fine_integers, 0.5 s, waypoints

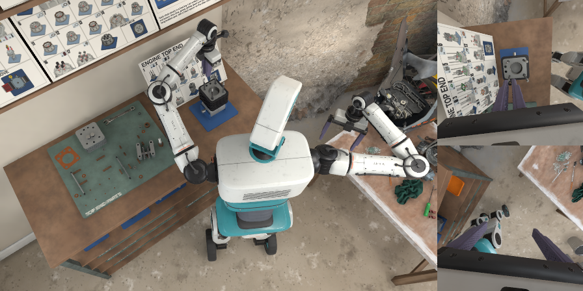R 197 -388 179, -18 10 -98, -50 -87 0, 128. L 534 160 305, 3 1 -100, -84 -55 -3, 10. Base. Camera -411 228 1465, 44 -6 -89, -10 -99 2
19651,-38805,17904,-29712,7929,3055,12800,53354,15973,30529,-27416,14835,-357,1027,0,0,0

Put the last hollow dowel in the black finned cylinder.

19644,-38803,17905,-29695,7930,3066,12800,56504,11763,30209,-27185,15709,-50,29,-8,1,-1
